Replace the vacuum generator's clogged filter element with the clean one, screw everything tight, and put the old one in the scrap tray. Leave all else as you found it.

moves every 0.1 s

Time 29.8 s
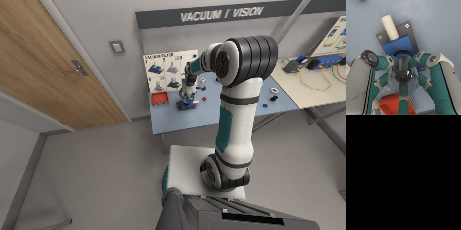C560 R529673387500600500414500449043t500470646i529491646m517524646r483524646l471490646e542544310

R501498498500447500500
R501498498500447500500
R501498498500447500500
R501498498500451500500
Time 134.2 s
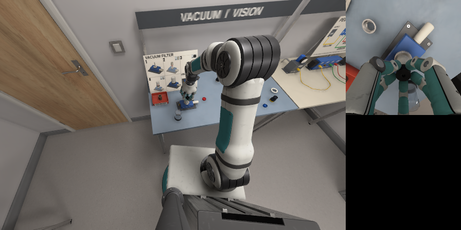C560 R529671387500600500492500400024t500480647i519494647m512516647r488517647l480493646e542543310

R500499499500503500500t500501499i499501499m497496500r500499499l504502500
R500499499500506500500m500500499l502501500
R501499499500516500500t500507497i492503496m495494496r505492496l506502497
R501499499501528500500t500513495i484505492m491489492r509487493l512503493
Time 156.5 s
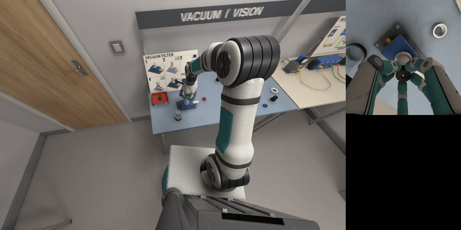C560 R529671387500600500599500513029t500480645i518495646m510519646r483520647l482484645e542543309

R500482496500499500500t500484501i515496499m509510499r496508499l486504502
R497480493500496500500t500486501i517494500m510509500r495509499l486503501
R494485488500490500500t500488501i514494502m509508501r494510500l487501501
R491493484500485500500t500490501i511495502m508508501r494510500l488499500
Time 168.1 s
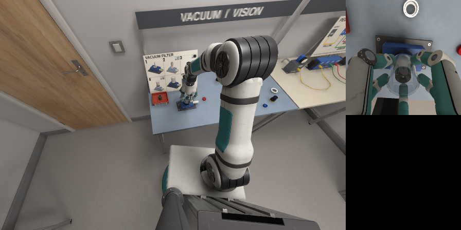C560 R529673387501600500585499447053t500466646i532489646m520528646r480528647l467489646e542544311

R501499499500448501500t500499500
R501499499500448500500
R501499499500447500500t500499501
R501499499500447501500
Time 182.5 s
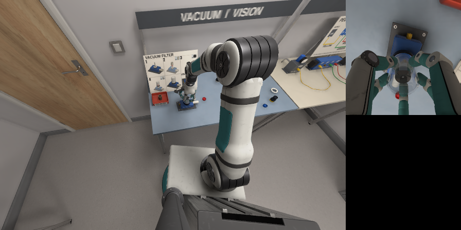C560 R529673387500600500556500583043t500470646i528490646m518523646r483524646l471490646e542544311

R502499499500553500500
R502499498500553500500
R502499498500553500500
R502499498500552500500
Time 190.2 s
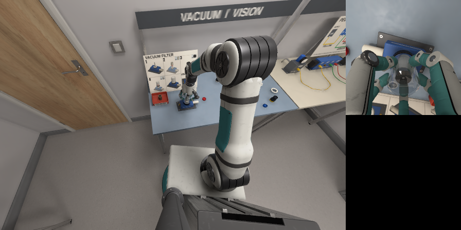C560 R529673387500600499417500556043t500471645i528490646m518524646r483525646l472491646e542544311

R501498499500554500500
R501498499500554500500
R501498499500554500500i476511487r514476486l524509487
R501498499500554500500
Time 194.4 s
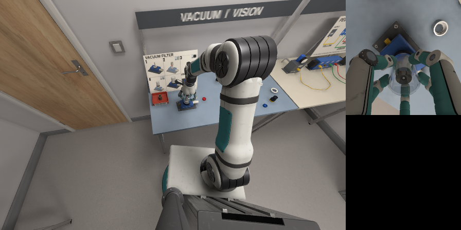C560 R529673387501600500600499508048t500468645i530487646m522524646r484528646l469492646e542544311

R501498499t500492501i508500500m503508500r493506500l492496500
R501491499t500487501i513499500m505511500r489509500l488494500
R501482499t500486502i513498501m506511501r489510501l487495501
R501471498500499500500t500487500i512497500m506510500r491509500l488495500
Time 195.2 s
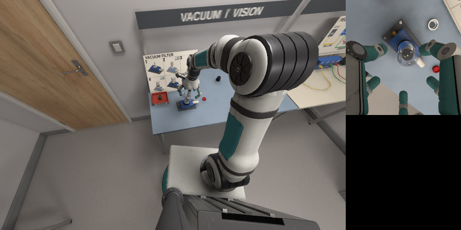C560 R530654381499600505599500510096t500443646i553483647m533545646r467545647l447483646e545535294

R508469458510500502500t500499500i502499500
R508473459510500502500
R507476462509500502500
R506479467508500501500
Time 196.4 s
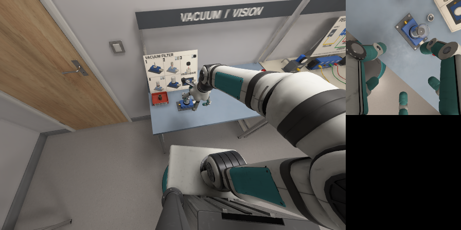C560 R534635356495596529599502511099t500442646i555482647m534546646r466547647l445482646e552529248

hold
R501500500
hold
hold
hold
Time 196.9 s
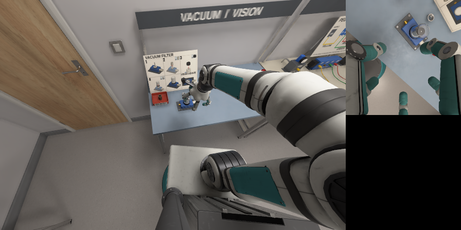C560 R534635356495596529599502511099t500442646i555482647m534546646r466547647l445482646e552529248

hold
hold
hold
hold
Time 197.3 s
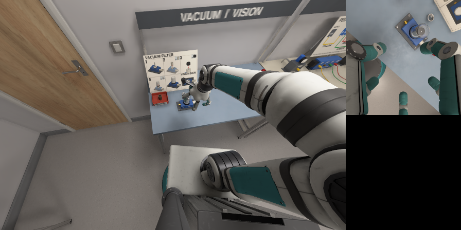C560 R534635356495596529599502511099t500442646i555482647m534546646r466547647l445482646e552529248

hold
hold
hold
hold
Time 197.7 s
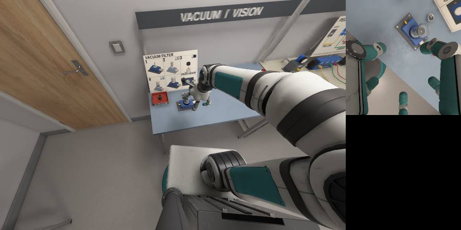C560 R534635356495596529599502511099t500442646i555482647m534546646r466547647l445482646e552529248

done
